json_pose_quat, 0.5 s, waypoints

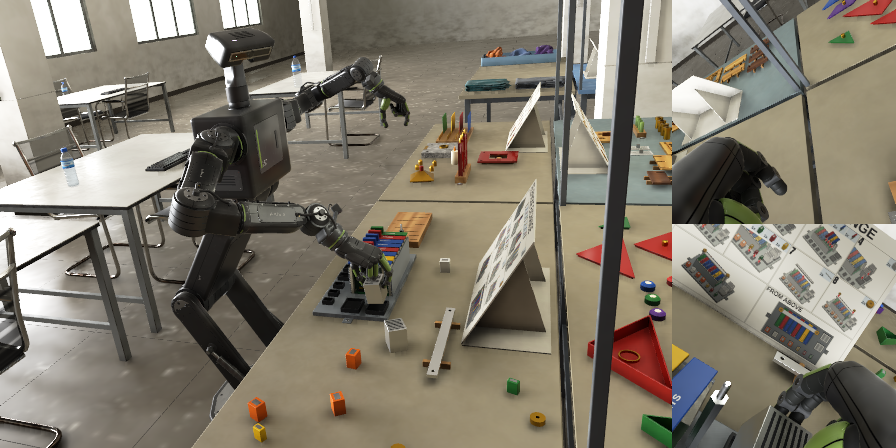R 476 -282 94, 11 12 -99, 99 -2 11, 36, tips 15 22 124, 24 73 125, 6 73 125, -10 42 56, -22 42 51. L 380 449 336, 0 -1 -100, -94 -34 0, 35, tips 15 -12 124, 15 -81 126, 6 -43 74, -10 -41 66, -22 -39 59. Base. Camera 855 -1504 756, -33 87 -36, 94 32 -10
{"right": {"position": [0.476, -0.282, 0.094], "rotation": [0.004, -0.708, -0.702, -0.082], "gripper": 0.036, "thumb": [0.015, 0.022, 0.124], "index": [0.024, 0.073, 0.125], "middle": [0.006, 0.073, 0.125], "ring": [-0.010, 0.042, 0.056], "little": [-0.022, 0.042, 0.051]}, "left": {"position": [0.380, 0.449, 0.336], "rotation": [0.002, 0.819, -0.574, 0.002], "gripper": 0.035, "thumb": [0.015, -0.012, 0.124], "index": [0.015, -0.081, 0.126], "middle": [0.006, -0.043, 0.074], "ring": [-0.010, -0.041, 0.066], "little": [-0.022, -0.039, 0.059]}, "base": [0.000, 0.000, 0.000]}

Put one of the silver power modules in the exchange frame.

{"right": {"position": [0.474, -0.284, 0.076], "rotation": [0.002, -0.709, -0.701, -0.079], "gripper": 0.022, "thumb": [0.017, 0.049, 0.116], "index": [0.023, 0.058, 0.122], "middle": [0.006, 0.059, 0.121], "little": [-0.021, 0.040, 0.053]}, "left": {"position": [0.379, 0.449, 0.336], "rotation": [-0.001, 0.817, -0.576, 0.002], "little": [-0.021, -0.038, 0.059]}}
